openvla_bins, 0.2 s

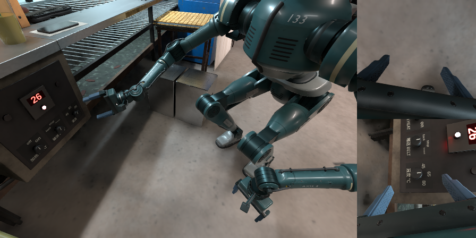R -386 -47 754, -93 35 -11, -14 -62 -77, 104. L 269 341 665, -3 73 68, -51 -60 62, 110. Camera 935, 3 -73 -68

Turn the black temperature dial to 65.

148 121 131 128 128 128 254 128 128 128 128 128 128 255
